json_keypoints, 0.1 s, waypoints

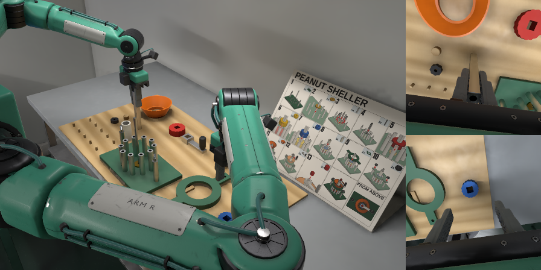R 483 -382 150, 0 0 -100, -17 -98 0, 70. L 637 145 116, 0 0 -100, -17 -99 0, 16. Camera -71 -777 723, 63 55 -54, 66 -75 1
{"right": {"points": [483.7, -381.9, 269.7, 491.2, -337.2, 149.9, 475.5, -425.9, 149.6]}, "left": {"points": [637.0, 145.0, 236.3, 633.9, 126.9, 116.4, 640.0, 162.3, 116.3]}}

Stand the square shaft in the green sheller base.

{"right": {"points": [483.8, -380.7, 269.9, 490.9, -336.3, 149.7, 475.2, -425.5, 150.0]}, "left": {"points": [637.1, 144.5, 306.3, 634.4, 129.8, 186.3, 639.5, 159.5, 186.3]}}
